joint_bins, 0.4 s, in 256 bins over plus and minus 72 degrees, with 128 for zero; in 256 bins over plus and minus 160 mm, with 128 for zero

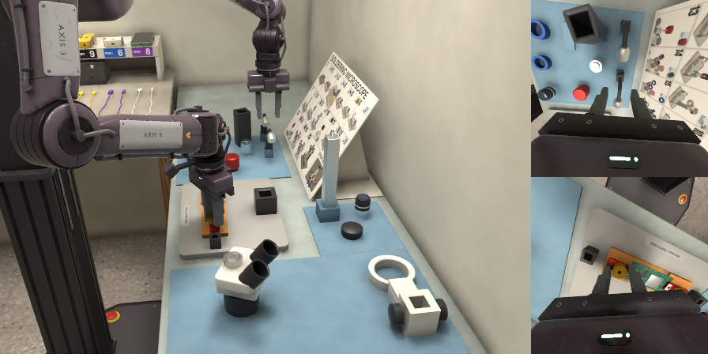R joints -6 22 -46 94 -31 -71 49, 262 -63 50, 1 0 -100, -50 87 -1, 32. L joints 42 53 -68 85 -67 -25 22, 433 307 138, 0 0 -100, 100 1 0, 40. Torso joints 888. Base. Camera 269 -968 655, 10 86 -49, 99 -12 -1

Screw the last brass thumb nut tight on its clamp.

128 128 129 128 127 128 128 42 128 128 128 128 128 128 128 94 128 128 128 128
